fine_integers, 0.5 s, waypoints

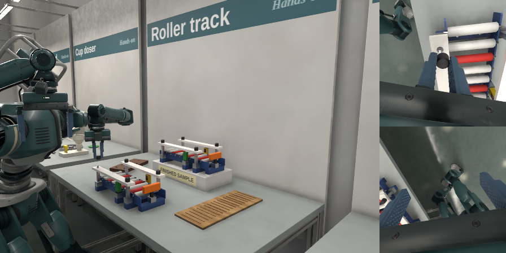R 359 -361 340, 0 0 -100, -73 -68 0, 110. L 283 106 167, 0 1 -100, 86 52 0, 19. Base. Camera 859 -1080 468, -12 98 -13, 99 12 1
35866,-36100,34039,28811,-12510,15,11000,28324,10624,16682,-15447,-27322,-106,1872,0,0,0

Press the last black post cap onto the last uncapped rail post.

35848,-36027,34025,28810,-12513,8,11000,28256,9968,15574,-15464,-27355,4,0,0,3,1
